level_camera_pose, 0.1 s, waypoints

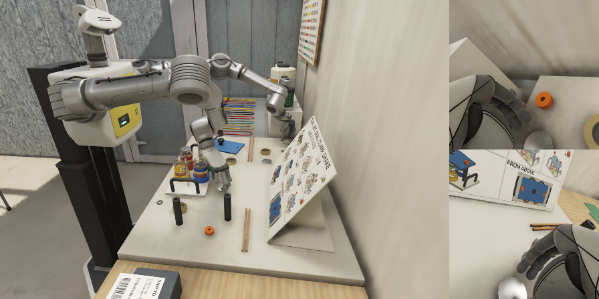R -29 554 789, 0 100 0, 53 0 -85, 45, tips 14 20 134, 25 81 135, 7 81 135, -11 43 71. L 326 548 1199, 0 100 0, -74 0 -67, 47, tips 13 -19 134, 26 -82 135, 7 -83 135, -11 -43 71. Base. Camera 583, -1 46 89, 100 2 0
R493639447500600500553500415045t500500500i500500500m500500500r500500500 L581637550500600500426500433047t500500500i500500500m500500500r500500500 B500500500

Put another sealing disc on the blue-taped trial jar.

R493640448500600500554500416032t500506499i500496499m499496499r500500499 Lt500501500 B500501500
